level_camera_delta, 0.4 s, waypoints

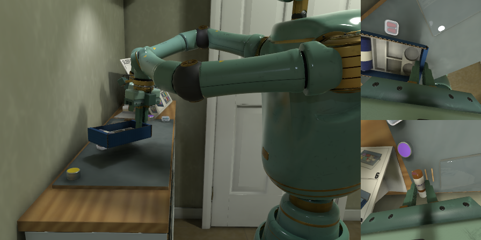R -200 273 1199, -23 96 18, 0 19 -98, 22. L -124 271 914, -8 100 0, 66 6 75, 9. Base. Camera 349, 0 26 96, 100 -1 0

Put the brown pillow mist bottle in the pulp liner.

R500500500500500500494 L504504488501483500498 B500500500
